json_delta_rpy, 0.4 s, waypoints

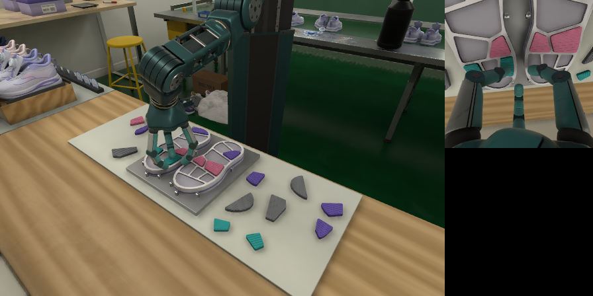R 393 -369 886, 11 1 -99, 99 13 11, 36, tips 0 -26 152, 23 14 153, -23 13 153. Base. Camera 934 -347 1300, -79 15 -59, 19 98 -1

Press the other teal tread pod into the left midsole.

{"arm": {"position": {"x": -0.4, "y": -0.6, "z": 5.6}, "rotation": {"roll": 0.0, "pitch": -0.1, "yaw": 0.2}, "grip": 0.26, "thumb": {"thumb_x": 0.0, "thumb_y": -2.7, "thumb_z": 0.7}, "index": {"index_x": 1.2, "index_y": 0.3, "index_z": 0.0}, "middle": {"middle_x": -1.2, "middle_y": 0.3, "middle_z": 0.0}}}
